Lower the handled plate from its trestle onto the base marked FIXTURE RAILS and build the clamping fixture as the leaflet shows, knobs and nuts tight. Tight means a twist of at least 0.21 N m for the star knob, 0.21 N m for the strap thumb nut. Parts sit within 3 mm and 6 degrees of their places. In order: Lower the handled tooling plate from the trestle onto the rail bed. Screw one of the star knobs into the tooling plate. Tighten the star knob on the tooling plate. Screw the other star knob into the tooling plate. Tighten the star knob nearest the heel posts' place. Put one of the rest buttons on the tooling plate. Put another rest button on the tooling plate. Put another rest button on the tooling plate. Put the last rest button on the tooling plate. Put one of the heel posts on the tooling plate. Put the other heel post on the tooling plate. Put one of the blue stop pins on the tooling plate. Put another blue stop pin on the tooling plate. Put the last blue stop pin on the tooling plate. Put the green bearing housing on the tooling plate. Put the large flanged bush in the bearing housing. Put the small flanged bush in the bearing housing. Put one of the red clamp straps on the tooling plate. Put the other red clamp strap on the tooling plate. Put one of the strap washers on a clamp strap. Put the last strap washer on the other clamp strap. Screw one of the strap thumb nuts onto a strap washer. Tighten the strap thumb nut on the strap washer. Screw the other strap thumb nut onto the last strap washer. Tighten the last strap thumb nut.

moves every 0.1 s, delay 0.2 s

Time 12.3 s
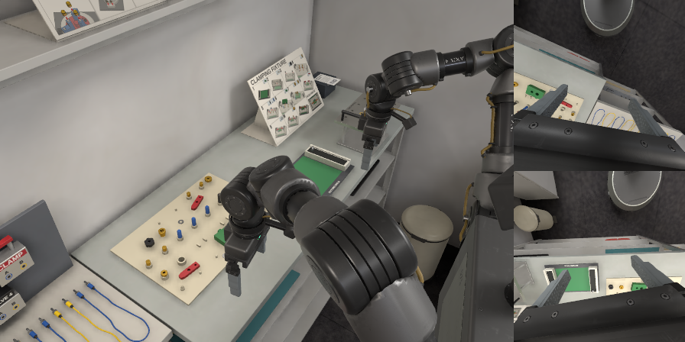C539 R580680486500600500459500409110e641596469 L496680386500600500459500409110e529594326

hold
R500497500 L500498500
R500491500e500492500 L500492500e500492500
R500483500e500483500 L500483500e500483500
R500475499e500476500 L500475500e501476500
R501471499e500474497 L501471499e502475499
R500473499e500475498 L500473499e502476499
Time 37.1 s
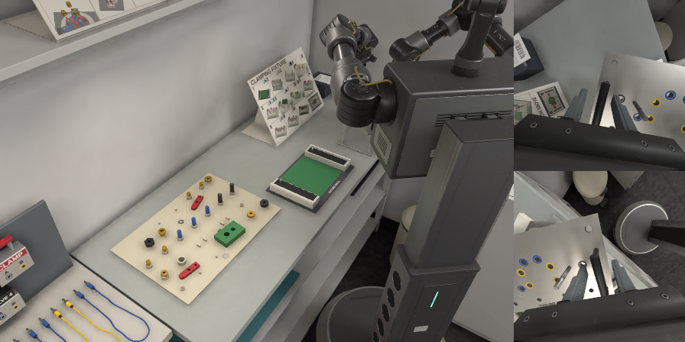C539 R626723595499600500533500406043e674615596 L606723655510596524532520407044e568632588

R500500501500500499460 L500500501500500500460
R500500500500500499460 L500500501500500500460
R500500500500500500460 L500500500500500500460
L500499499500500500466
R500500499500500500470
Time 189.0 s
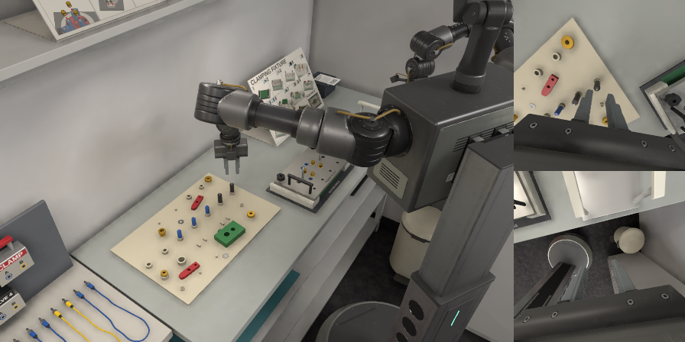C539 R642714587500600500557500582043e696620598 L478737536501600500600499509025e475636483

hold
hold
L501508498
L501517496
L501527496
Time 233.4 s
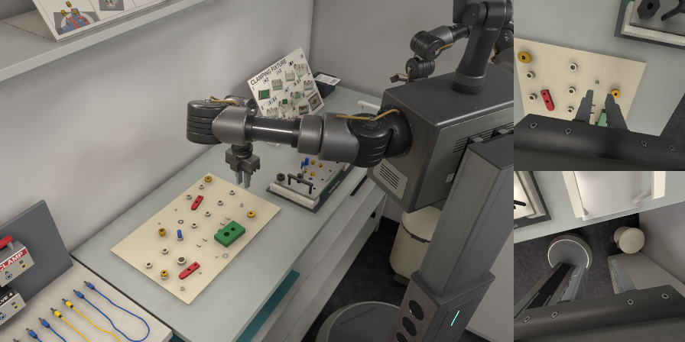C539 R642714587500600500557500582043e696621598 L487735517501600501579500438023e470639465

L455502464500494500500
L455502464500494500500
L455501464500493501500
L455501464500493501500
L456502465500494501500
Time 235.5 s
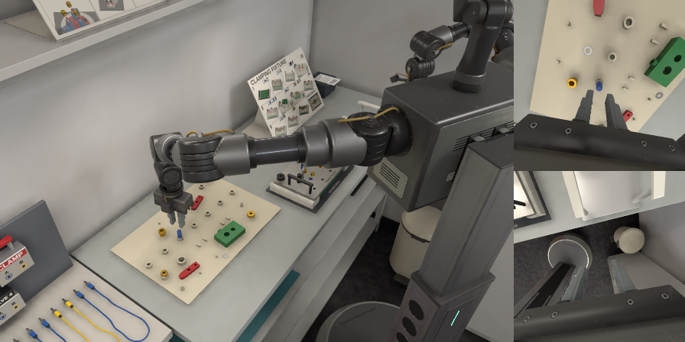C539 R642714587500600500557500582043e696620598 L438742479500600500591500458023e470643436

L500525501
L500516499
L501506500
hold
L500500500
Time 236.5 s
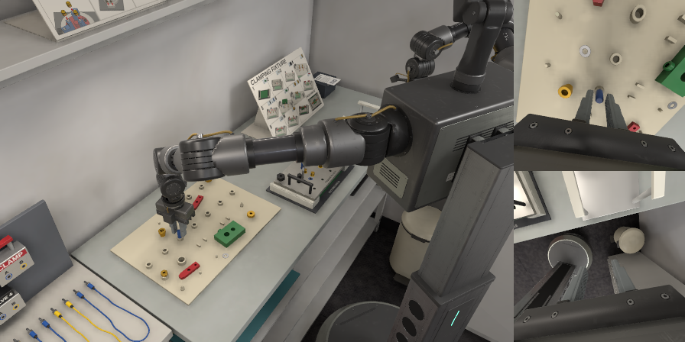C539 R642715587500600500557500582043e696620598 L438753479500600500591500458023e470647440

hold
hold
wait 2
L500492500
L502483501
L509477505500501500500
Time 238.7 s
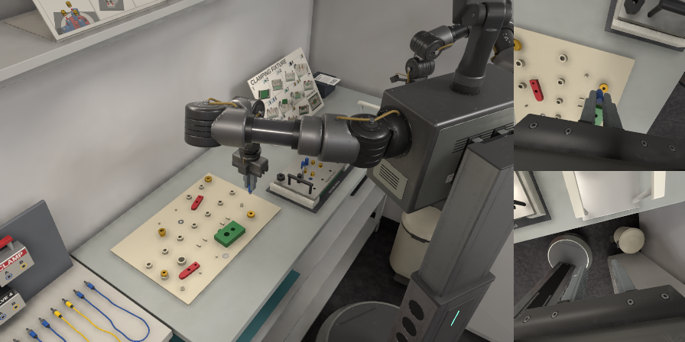C539 R642714587500600500557500582043e696620598 L498732514499600500582501442013e470638464

L552491529500504499500
L552491530500504499500e524491558
L552491530500505500500e531486560
L551492530500505500500e534481557
L551495529500505500500e538487554
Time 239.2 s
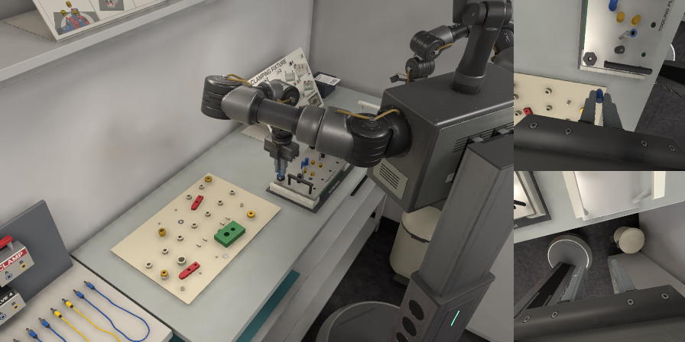C539 R642714587500600500557500582043e696620598 L523728528500600500577500436013e478636491

L549496529500504500500e539493549
L541505523500503500500e533504539
L532512518500503499500
L519525510
L508531505501502500500
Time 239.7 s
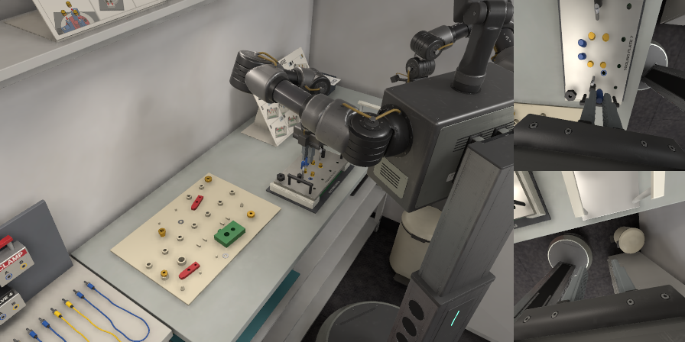C539 R642715587500600500557500582043e696620598 L547727542500600500572500431013e496631517

L501529501
L500520500
L500511500
hold
hold
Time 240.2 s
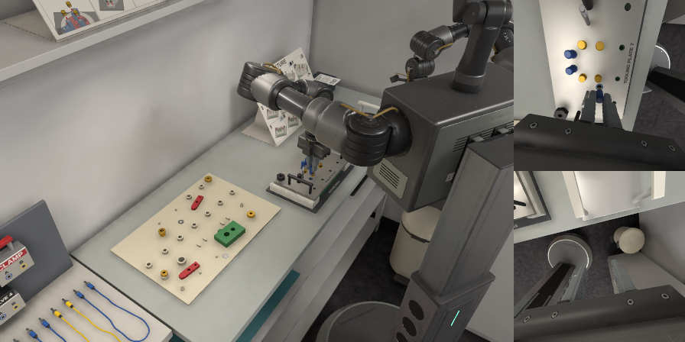C539 R642714587500600500557500582043e696620598 L550739544500600500571500429013e501641523

L500500499
hold
hold
hold
L500504500
L500508500
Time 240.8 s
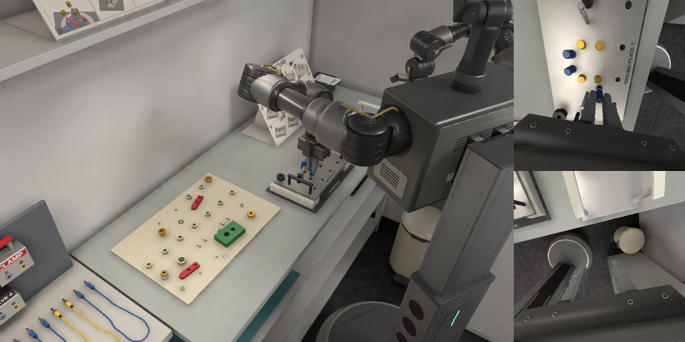C539 R642714587500600500557500582043e696620598 L550740544500600500571500429013e501642523

L500510500
L500509500
hold
hold
hold
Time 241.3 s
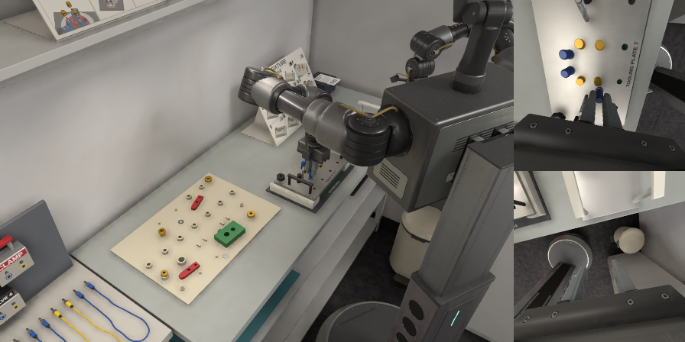C539 R642714587500600500557500582043e696620598 L550744544500600500571500429013e501645523

L500503500
L500506500500500500514
L500506500499500500508
hold
L500500500500500500500
hold
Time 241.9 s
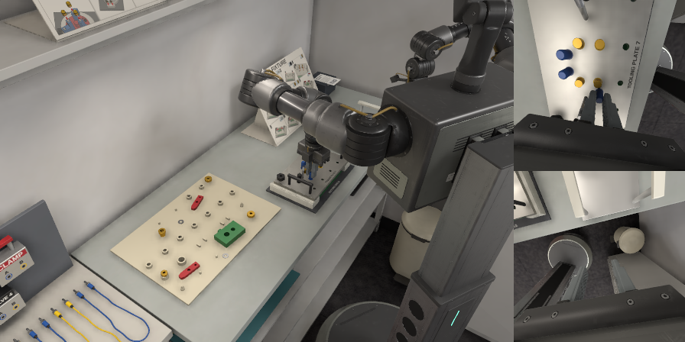C539 R642714587500600500557500582043e696620598 L550746544500600500571500429016e502647523

hold
L500490500
L499480499
L495472496500498500500
L490471491500495500510
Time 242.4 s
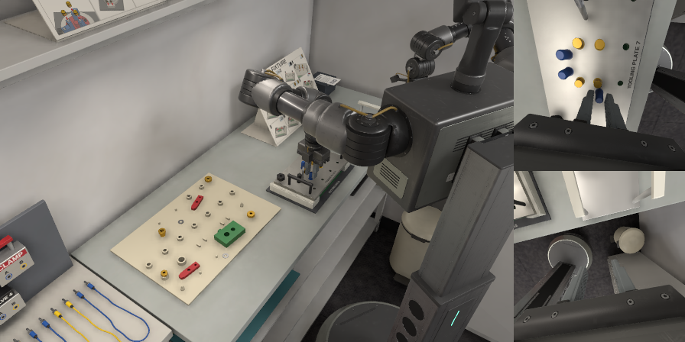C539 R642714587500600500557500582043e696620598 L550745544500600500571500429021e502646523

L479477482500488500500e479479479
L467484472499480500521
L458492465500474500500
L454499462500471500511
L453504460500469500500
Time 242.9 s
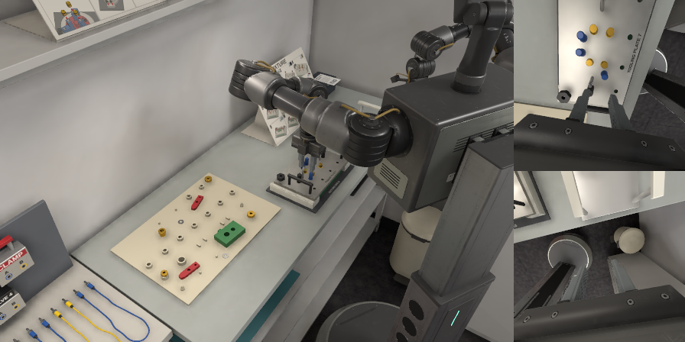C539 R642715587500600500557500582043e696620598 L543733538500600500581500441041e493636515

L454506460499469500510e468504442
L454507460499469500500e472503439
L454508460499470500511
L454509460500470501500
L453509460500470501510
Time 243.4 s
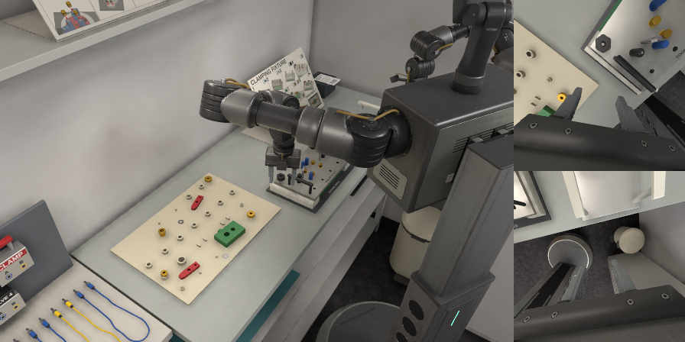C539 R642715587500600500557500582043e696620598 L520734518501600500599499489062e476638487

L453509461500470500500
L454509461500469500510
L454510461500469500500e500504439
L455510461499471501505
L460510466500475501500
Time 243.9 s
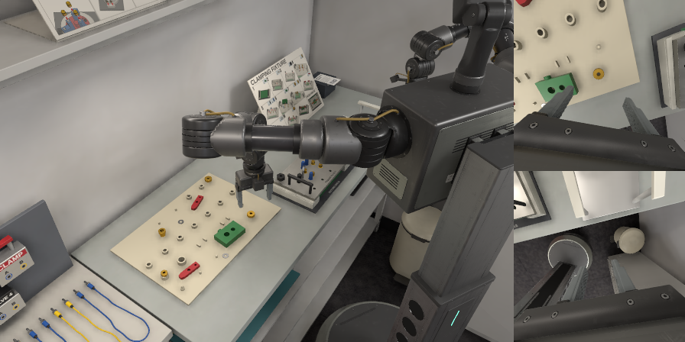C539 R642714587500600500557500582043e696620598 L497739499501600501591499540094e469642452

L468511472500480501500
L480513484500488500500
L491513493
L498509499
L500504501
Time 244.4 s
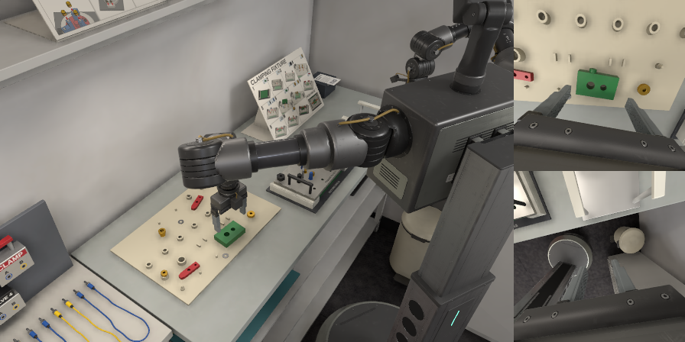C539 R642714587500600500557500582043e696620598 L479745483500600500569499572099e471644432

L500501500
hold
hold
hold
hold
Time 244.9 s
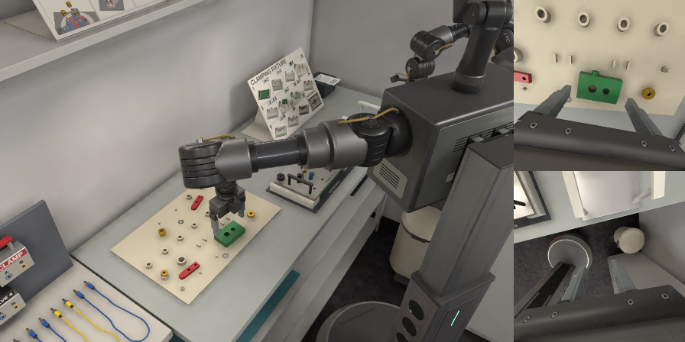C539 R642714587500600500557500582043e696620598 L478747483500600500569500573099e471645432

hold
hold
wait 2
L501509500500499500500
L502518500500497500500
L501524500
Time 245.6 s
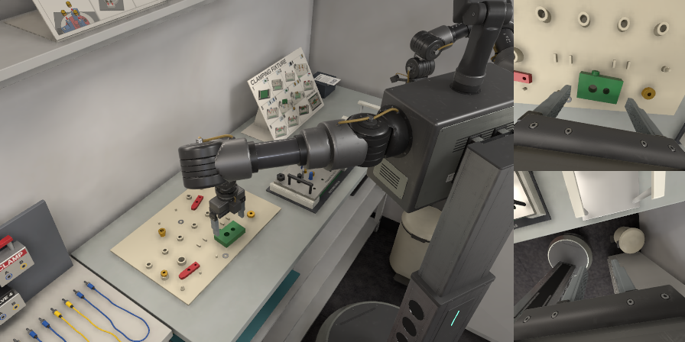C539 R642714587500600500557500582043e696620598 L478747483500600500569500573099e471645432

L500521500
L500513500
L501505500
hold
hold
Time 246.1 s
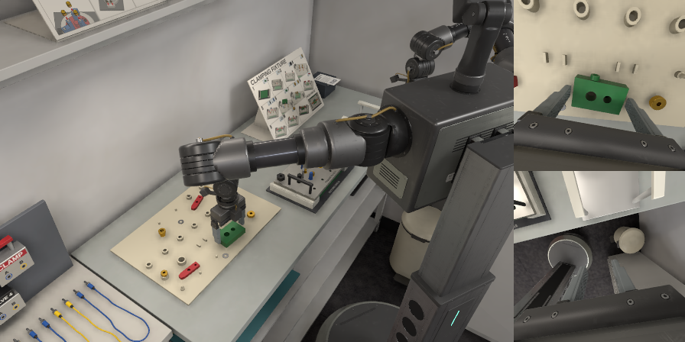C539 R642715587500600500557500582043e696620598 L479756483500600500567500574099e470647436

L500500500500500500460
L500500500500500500460
L500500500500500500460
L500500500500500500490
L500500500500500500490
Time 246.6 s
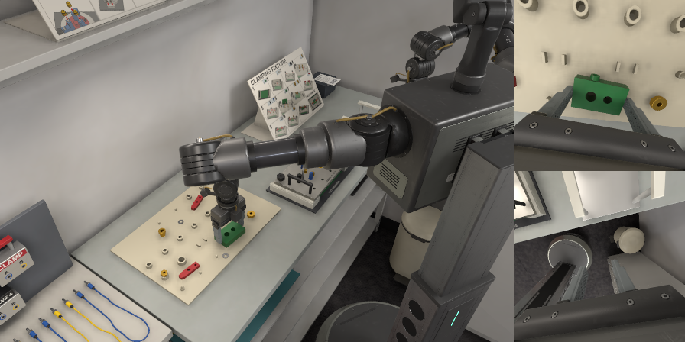C539 R642714587500600500557500582043e696620598 L479756483500600500567500574090e470647437

L500500500500500500490
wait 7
L500491500
L502482501500501500500
L508474508500510500500
L517472516500521500500
L526473526500533500500
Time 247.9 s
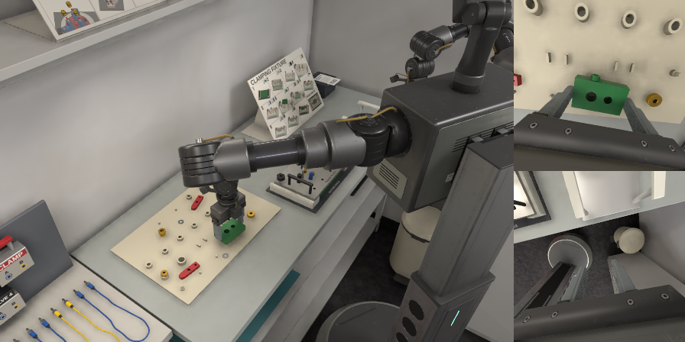C539 R641714587500600500557500582043e696620598 L479752483500600500568500574090e470647435

L532478532500539500500
L536482536500542500500
L536484536500543500500
L536484536500543500500
L536484535500543500500
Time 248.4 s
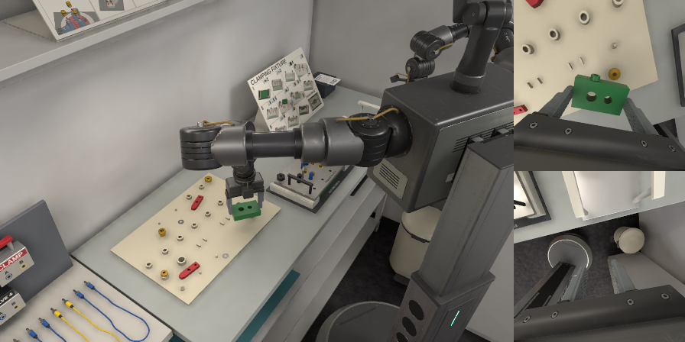C539 R642714587500600500557500582043e696620598 L493741497500600500598500522090e469644447

L537484535500542500500e508489556
L536485535500542500500e510488554
L536485536500543500500e514489554
L536486536500543499500e518489553
L537489536500542500500
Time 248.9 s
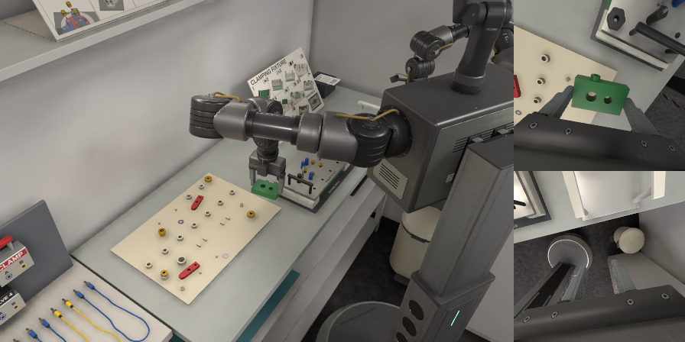C539 R642714587500600500557500582043e696620598 L511734515500600500587500450090e472639474

L537491537500542500500
L538495536500542500500
L537495537500543499500
L537497537500543499500e531494544
L537499536500543500500
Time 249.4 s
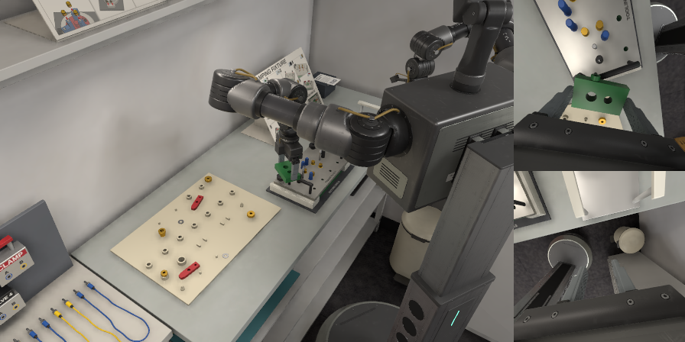C539 R642715587500600500557500582043e696620598 L529730533500600500531500405090e482636500

L537499537501542500500
L537500536501541500500
L534505533501536500500
L528511527500528500500
L517514517500515500500
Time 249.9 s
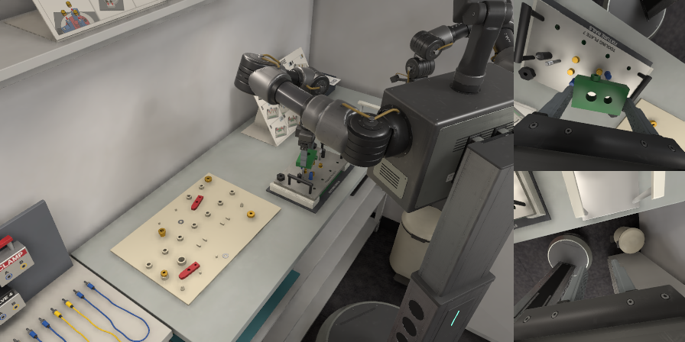C539 R642714587500600500557500582043e696620598 L547730551500600500459500409090e499634521

L507514507
L501510501
hold
L500501499
hold
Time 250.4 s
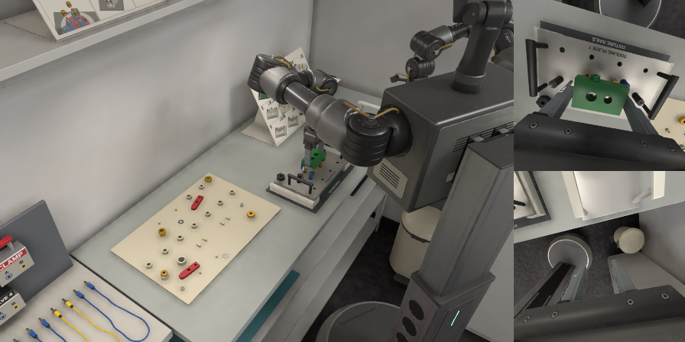C539 R642715587500600500557500582043e696620598 L554736557500600500443500418090e508638528

hold
hold
hold
hold
hold
L500498499500501500500
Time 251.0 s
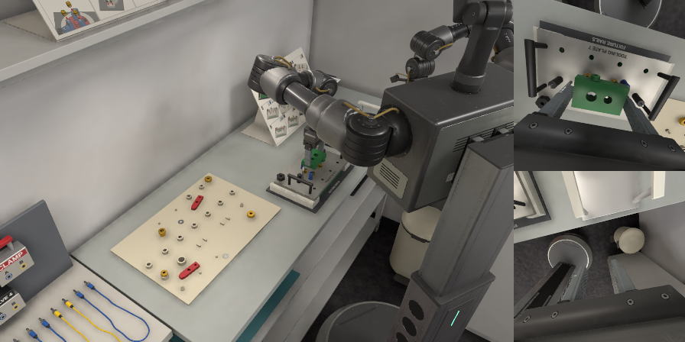C539 R642715587500600500557500582043e696620598 L554736557500600500443500418090e508639528

hold
hold
hold
L500503500
L500507500
L500510500
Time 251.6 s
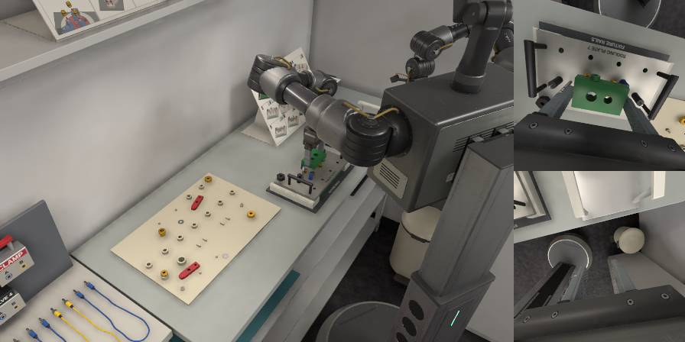C539 R642715587500600500557500582043e696620598 L553736557500600500442500418090e508638528

L500508500
L500505500
hold
hold
hold
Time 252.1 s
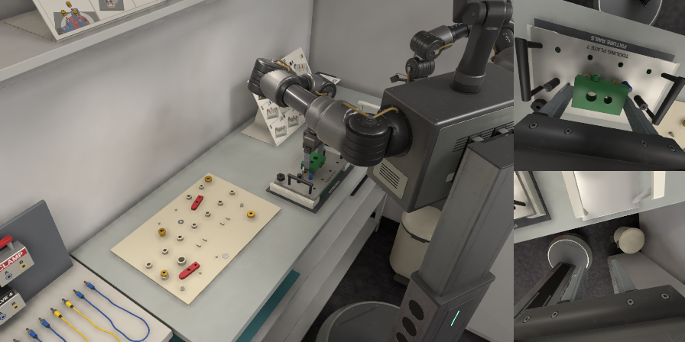C539 R642715587500600500557500582043e696620598 L553740557500600500442500418090e509641529

L501501500
L500505500
L500507500
L500507500500500500514
L500504500501500500504
hold
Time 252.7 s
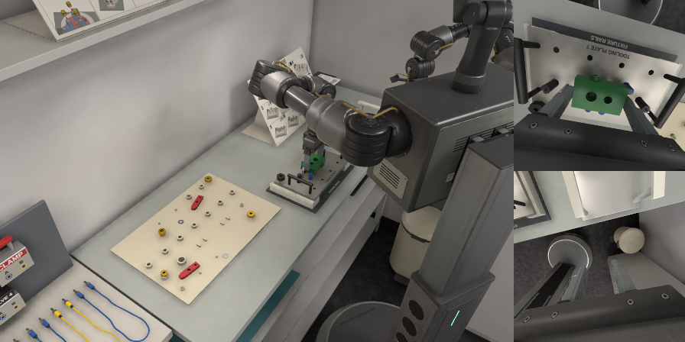C539 R642715587500600500557500582043e696620598 L553742557500600500442500418090e509643529

hold
hold
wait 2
L500491499
L498482498500499500500
L492476495500496500500
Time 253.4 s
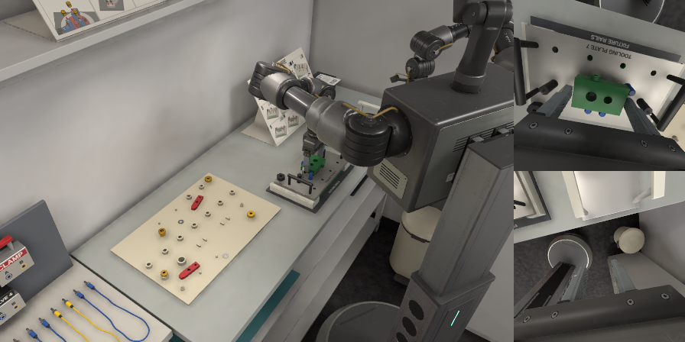C539 R642715587500600500557500582043e696620598 L553743557500600500442500418094e509644529

L483477490499492500494
L471483483499486500500
L457488475499481501492e469488471
L452495472500477500500
L449499471500475500495
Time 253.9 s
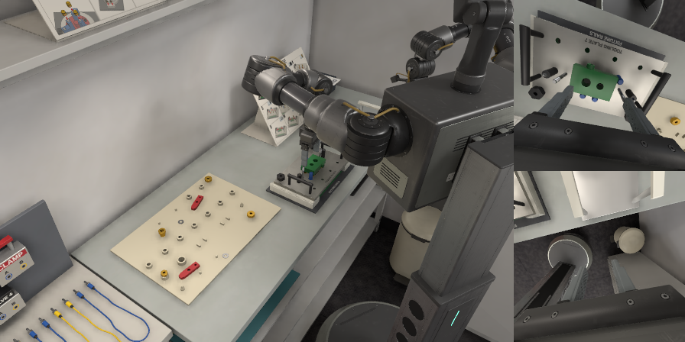C539 R642715587500600500557500582043e696620598 L548734554500600500451500413088e502637524

L450501471499474500500
L450502472499474500495
L450503471500474500500
L449504470500475500495
L449504470500475500500e479501453
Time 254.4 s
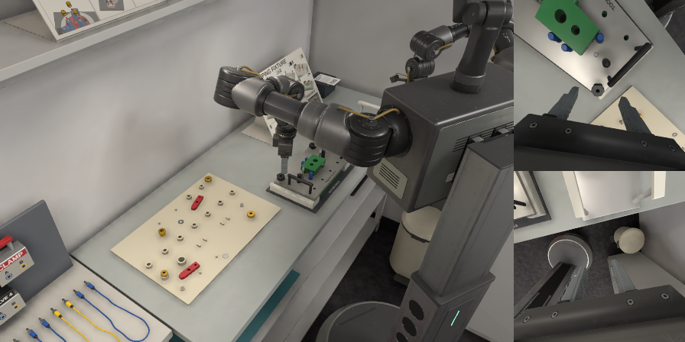C539 R642715587500600500557500582043e696620598 L523733540500600500492500400073e484636503

L449504471500474500495
L450504472500474501500
L450504472500475501496
L449505471500475500500
L450505471500474500495
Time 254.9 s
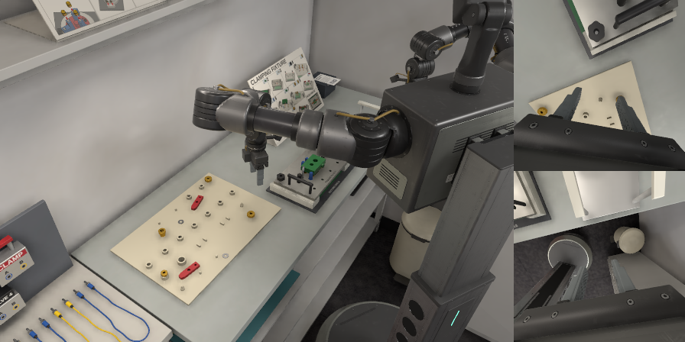C539 R642714587500600500557500582043e696620598 L498735526500600500535500406063e473638478

L449505471500474500500
L450504472500474501495
L449504471500474501500e499501470
L450504471499475500495
L450505472500475500500
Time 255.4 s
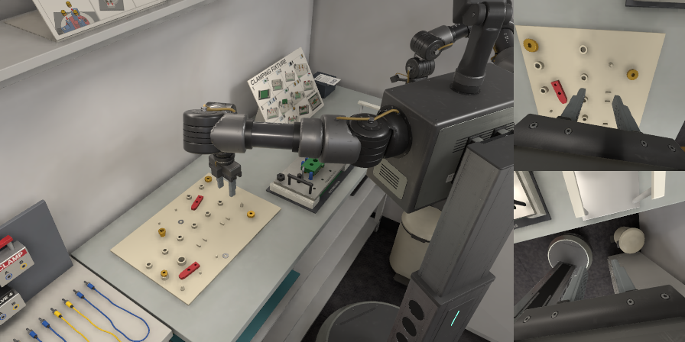C539 R642714587500600500557500582043e696620598 L473737511500600500572500431049e469641457

L450505471500474500495
L450505472500474501500
L449504471500475501494
L450505472500475501500
L452505472500476501500
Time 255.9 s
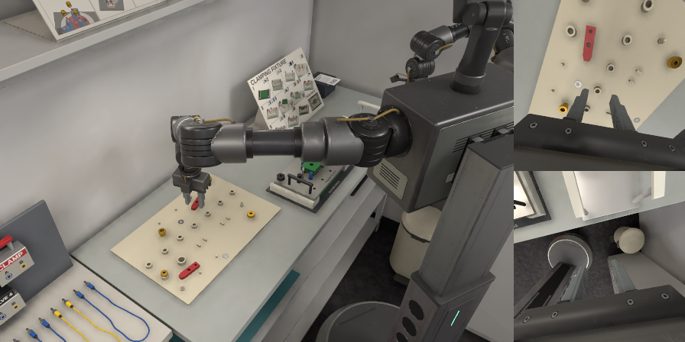C539 R642714587500600500557500582043e696620598 L448740497501600500595499469039e469642448

L458507476500479501500
L466509481500484501500
L480511489
L491512495499497500500
L498508499
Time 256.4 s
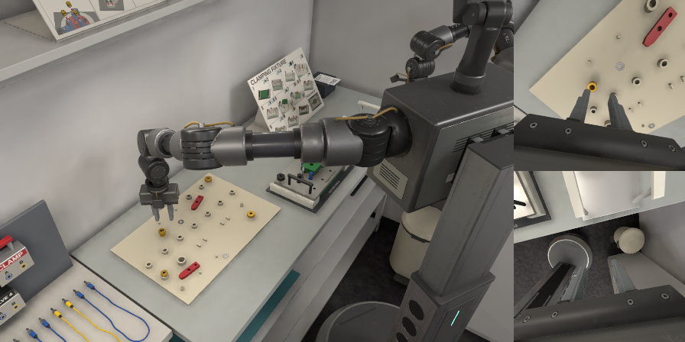C539 R642714587500600500557500582043e696620598 L425743485500600501600500506033e469646450

L500504501
hold
hold
hold
L500509500
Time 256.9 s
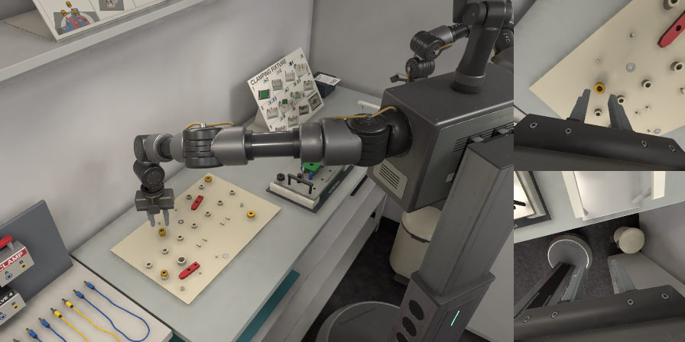C539 R642714587500600500557500582043e696620598 L423746484500600500600500509033e469649453

L500519500
L500524500
L500521501
L500513500
hold
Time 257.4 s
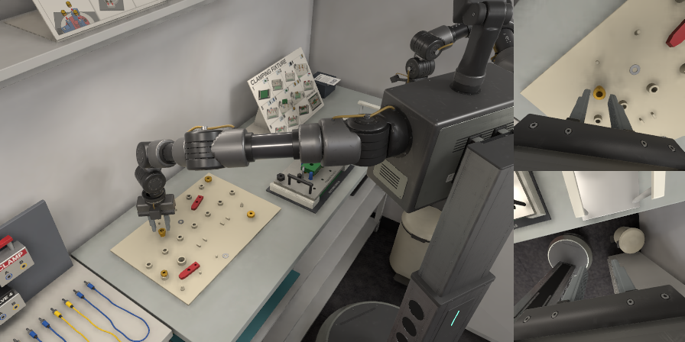C539 R642714587500600500557500582043e696620598 L423753484500600500600500509033e470652456

hold
L500500500
hold
L500500500500500500467
hold
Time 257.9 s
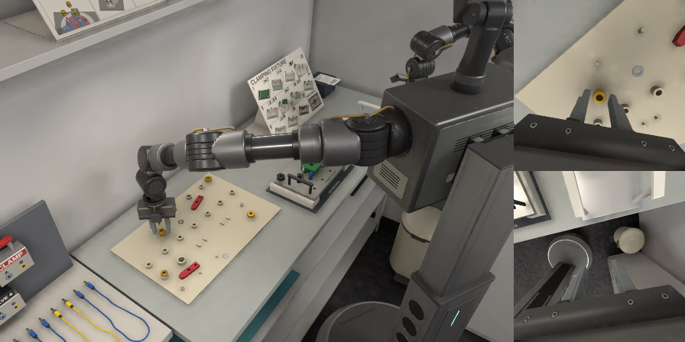C539 R642714587500600500557500582043e696620598 L423756484500600500600500509033e470654457

hold
hold
hold
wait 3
L500492500
L502483501
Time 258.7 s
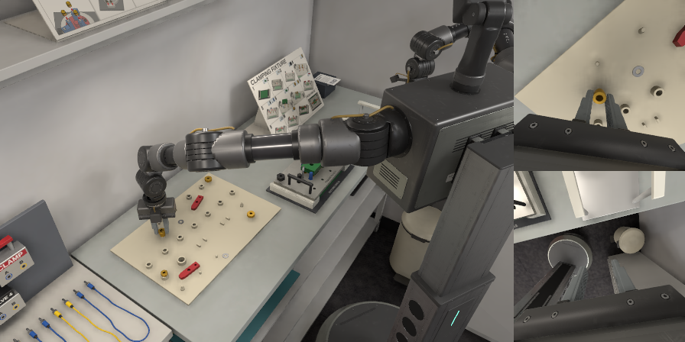C539 R642714587500600500557500582043e696620598 L423756484500600500600500509023e470654457

L509477505
L518476510
L531479518e500481483
L542484524
L549489528
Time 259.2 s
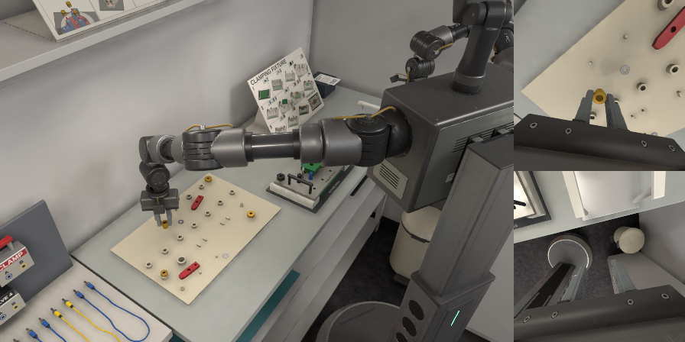C539 R642714587500600500557500582043e696620598 L428747486500600500600500509023e469649452

L551490529
L551491530
L551492530
L551492529
L552491530e500495520
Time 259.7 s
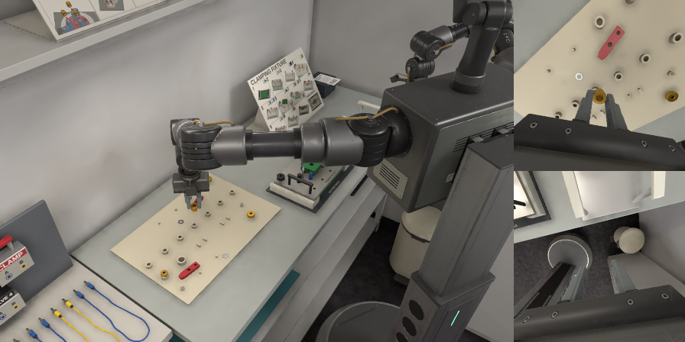C539 R642714587500600500557500582043e696620598 L451742500500600500600500509023e469644449

L552491530e501493526
L552491530
L551491529
L551492529
L551491530
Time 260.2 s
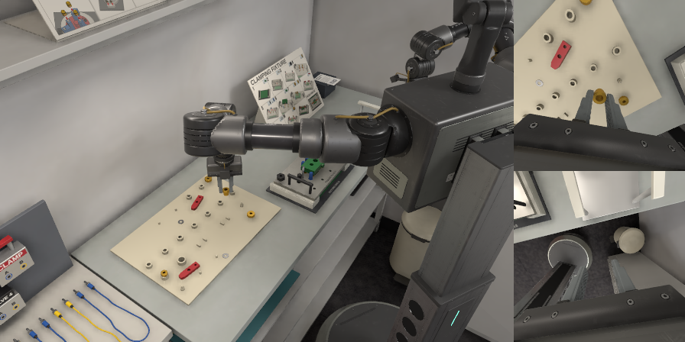C539 R642714587500600500557500582043e696620598 L477737515500600500600500509023e469642459

L550492529
L551491530e512493546
L551491529e516485550
L552491530e520484552
L551491530
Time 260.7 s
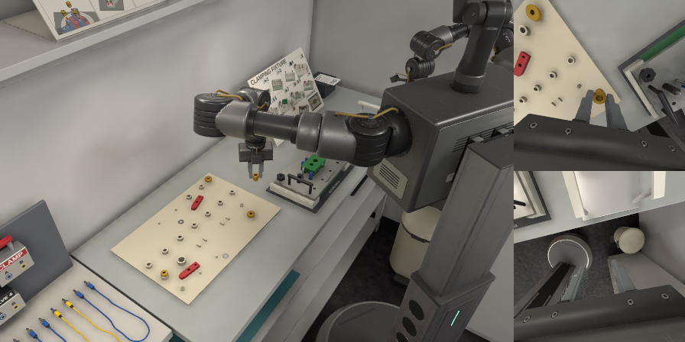C539 R642715587500600500557500582043e696620598 L502733529500600500600500509023e473641479

L551492529
L551492529e531488549
L552495529e536486550
L551496530
L551498530
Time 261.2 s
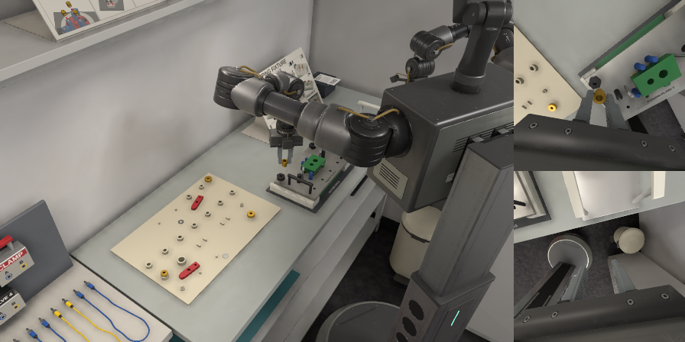C539 R642714587500600500557500582043e696620598 L528729544500600500600500509023e485636505

L550500529
L544504525
L536509520
L521513512501500500500
L508513505
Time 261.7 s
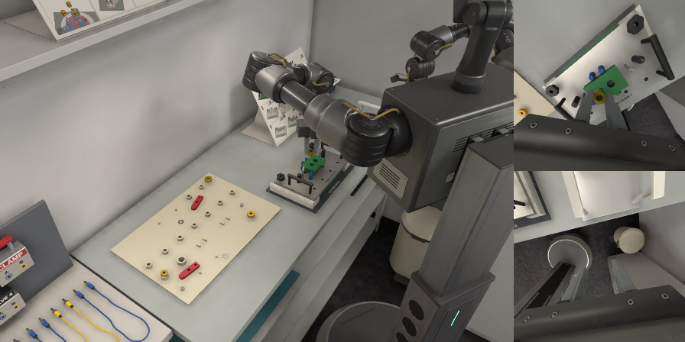C539 R642715587500600500557500582043e696620598 L552730558500600499600500509023e505635525

L501509500
L499504500
L500501500
hold
hold
